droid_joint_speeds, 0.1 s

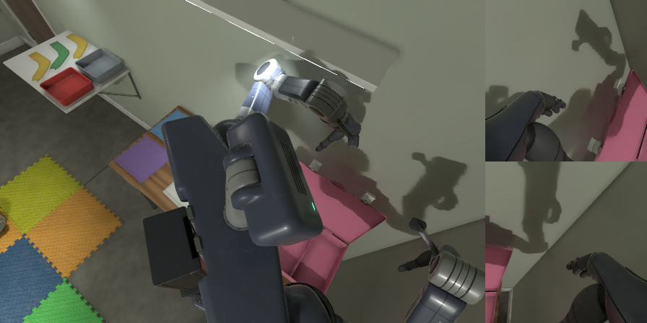R joints 41 72 -40 110 51 -115 35, 481 -222 495, 0 0 -100, 100 0 0, 96, tips 15 -12 123, 21 106 124, 4 106 125, -13 107 122, -28 104 102. L joints 42 102 -44 114 83 -115 66, 402 149 572, 0 0 -100, -100 0 0, 96, tips 15 12 123, 21 -106 124, 4 -106 125, -13 -107 122, -28 -104 102. Torso joints 715. Base. Camera -35 -124 1161, 21 45 -87, 94 -34 6

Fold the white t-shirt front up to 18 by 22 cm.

[0.00, 0.01, 0.01, -0.01, 0.02, -0.01, 0.00, 0.00, 0.000, 0.000, 0.000, 0.000, 0.000, 0.000, 0.000, 0.000, 0.000, 0.000, 0.000, 0.000, 0.000, 0.000, 0.000, -0.02, 0.02, 0.00, -0.02, 0.01, -0.01, 0.00, 0.00, 0.000, 0.000, 0.000, 0.000, 0.000, 0.000, 0.000, 0.000, 0.000, 0.000, 0.000, 0.000, 0.000, 0.000, 0.000, 0.000, 0.000, 0.000, 0.00]
